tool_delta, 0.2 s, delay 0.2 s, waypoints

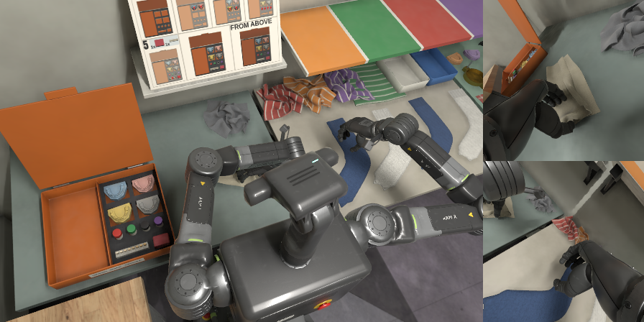R 426 940 645, -1 100 0, -57 0 82, 35, tips 15 22 124, 21 72 125, 4 72 125, -13 72 122, -28 74 109. L 110 1081 596, -5 100 0, 100 5 -3, 46, tips 15 -16 124, 21 -77 125, 4 -78 125, -13 -78 121, -28 -80 109. Base. Camera 1901, 6 86 51, 100 -7 0

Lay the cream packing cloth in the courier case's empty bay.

R500500500t500500500i500500500m500500500r500500500l500500500 L500496496500500500499t500499500i500500500m500500500r500501500l500500500 B499500500
